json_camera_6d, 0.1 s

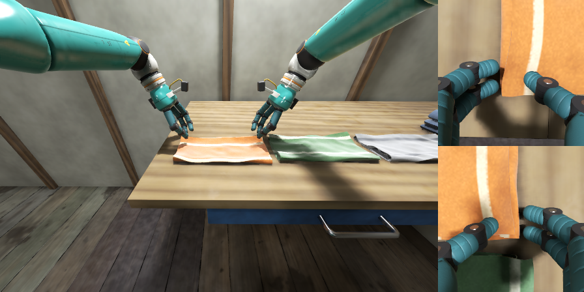R 130 -50 475, -43 77 47, 0 -53 85, 25, tips 0 -22 145, 12 20 147, -12 20 146. L -107 -49 473, 44 77 47, -1 52 -85, 25, tips 0 22 145, 12 -20 146, -12 -20 147. Base. Head 0 32. Camera 1066, 0 -85 -53
{"right": {"position": [0.130, -0.050, 0.475], "rotation": [-0.901, -0.367, -0.233, -0.004, -0.528, 0.849], "gripper": 0.025, "thumb": [0.000, -0.022, 0.145], "index": [0.012, 0.020, 0.147], "middle": [-0.012, 0.020, 0.146]}, "left": {"position": [-0.107, -0.049, 0.473], "rotation": [0.899, -0.366, -0.241, -0.015, 0.525, -0.851], "gripper": 0.025, "thumb": [0.000, 0.022, 0.145], "index": [0.012, -0.020, 0.146], "middle": [-0.012, -0.020, 0.147]}, "base": [0.000, 0.000, 0.000], "head": [-0.001, 0.558]}

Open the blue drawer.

{"right": {"position": [0.131, -0.053, 0.476], "rotation": [-0.900, -0.367, -0.233, -0.004, -0.529, 0.849], "gripper": 0.028, "thumb": [0.000, -0.023, 0.145], "index": [0.012, 0.022, 0.147], "middle": [-0.012, 0.022, 0.146]}, "left": {"position": [-0.114, -0.055, 0.476], "rotation": [0.898, -0.376, -0.228, 0.008, 0.531, -0.847], "gripper": 0.028, "thumb": [0.000, 0.024, 0.145], "index": [0.012, -0.022, 0.146], "middle": [-0.012, -0.022, 0.147]}, "base": [0.000, 0.000, 0.000], "head": [-0.001, 0.556]}
